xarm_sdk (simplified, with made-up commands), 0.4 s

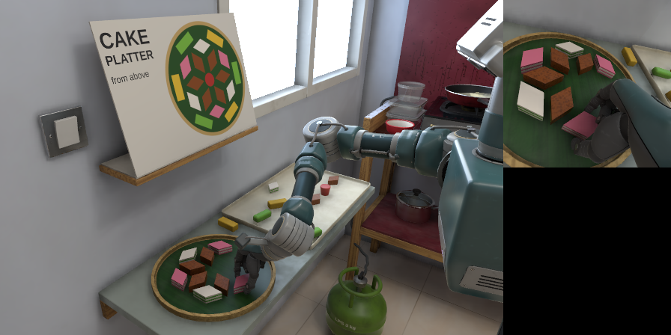R 505 -8 24, 19 19 -96, 70 -71 0, 26, tips 15 18 124, 15 75 126, 6 44 74, -10 40 66, -21 39 59. Base. Camera 238 673 666, 31 -85 -42, -94 -34 1
arm.set_servo_cartesian([504.6, -7.6, 23.8, 179.9, -15.6, 44.5])
arm.set_gripper_position(232)
arm.move_thumb(15.5, 18.3, 124.5)
arm.move_index(15.1, 75.3, 125.6)
arm.move_middle(6.3, 43.6, 74.3)
arm.move_ring(-9.7, 40.0, 65.7)
arm.move_little(-21.2, 38.9, 59.2)
base.move(0.0, 0.0, 0.0)

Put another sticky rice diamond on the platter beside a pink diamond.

arm.set_servo_cartesian([503.2, -8.5, 43.3, 179.9, -15.6, 44.5])
arm.move_thumb(15.6, 18.0, 124.5)
arm.move_index(15.0, 75.1, 125.6)
arm.move_middle(6.3, 43.7, 74.5)
arm.move_ring(-9.7, 39.8, 65.7)
arm.move_little(-21.1, 38.9, 59.3)
base.move(-0.1, 0.2, 0.0)
